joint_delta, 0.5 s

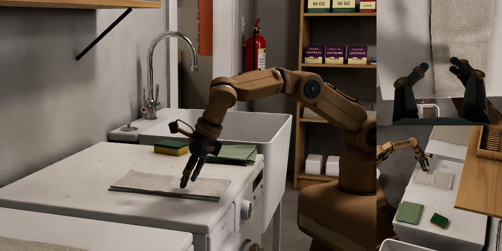R joints 2 48 50 -41 79 112, 519 -84 45, 25 -30 -92, -68 -73 6, 39, tips 0 -27 122, 10 26 123, -10 26 123. Torso joints 335. Camera 1028 967 415, -43 -88 -20, -90 44 -1

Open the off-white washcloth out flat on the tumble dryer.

R491518532493460539499t500500500i500500500m500500500
